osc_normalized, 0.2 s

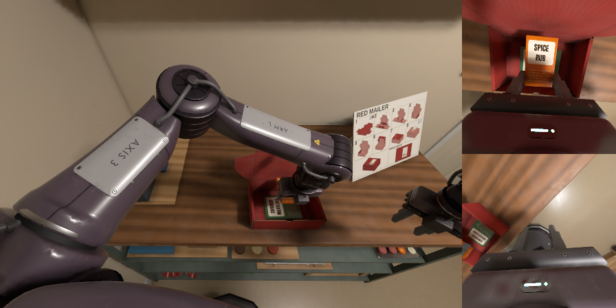R 447 -373 1051, 11 0 -99, -42 -91 -5, 41. L 486 -80 989, 24 8 -97, 28 -96 -1, 57. Base. Head 16 47. Camera 133 18 1533, 65 19 -73, 27 -96 0

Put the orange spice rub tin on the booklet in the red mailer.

[-0.002, -0.002, 0.000, 0.000, 0.000, 0.000, 0.26, 0.054, -0.196, -0.208, -0.002, -0.005, -0.009, 0.14, 0.000, 0.000, 0.000, 0.000, 0.000]
